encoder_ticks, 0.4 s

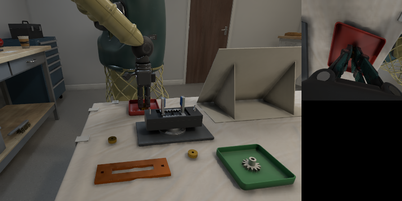R joints 124 42 29 137 -100 -47 17, 484 -214 33, 0 0 -100, -92 38 0, 10. Torso joints 592. Base. Camera 1126 -552 334, -80 47 -37, 51 86 -1
3457,2528,2373,3607,915,1508,2246,10,592,0,0,2048

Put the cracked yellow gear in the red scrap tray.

3455,2528,2372,3607,913,1509,2248,33,591,0,0,2048
